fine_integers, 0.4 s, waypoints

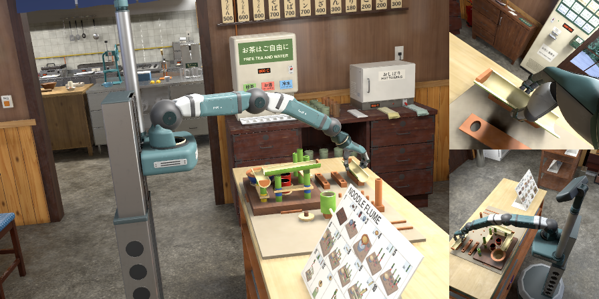R 823 199 69, 0 20 -98, 100 -4 0, 43, tips 15 16 125, 24 74 125, 7 74 125. Base. Camera 108 -1681 736, 8 96 -27, 99 -11 -8
82310,19891,6857,-21567,-20722,-2160,4285,1482,1600,12474,2440,7392,12547,672,7377,12522,0,0,0

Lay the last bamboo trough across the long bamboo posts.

82267,19879,7238,-21533,-20727,-2173,2589,1583,3032,12175,2316,6779,12442,574,6921,12341,0,0,-2
